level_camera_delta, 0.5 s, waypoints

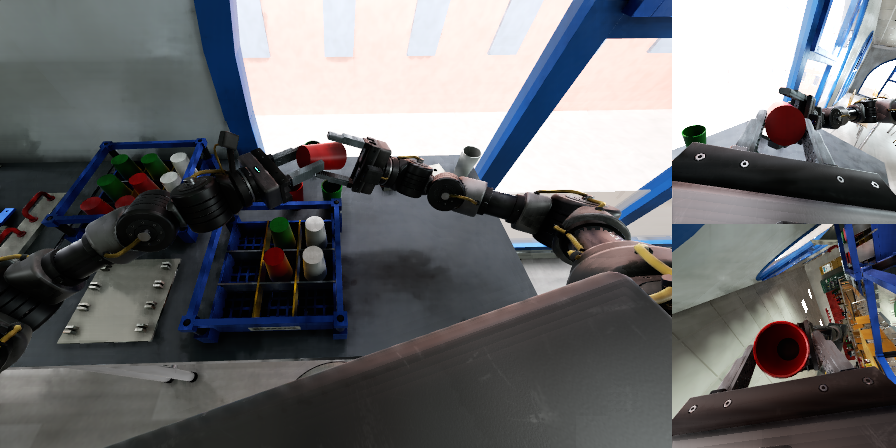R -18 347 420, -94 -34 -4, -32 92 -24, 76. L -52 331 395, 80 5 60, 60 0 -80, 48. Base. Head -17 54. Camera 1450, 0 81 58, 100 0 0

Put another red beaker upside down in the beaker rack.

R540504454507501491500 L475495465501514515490 B500500500
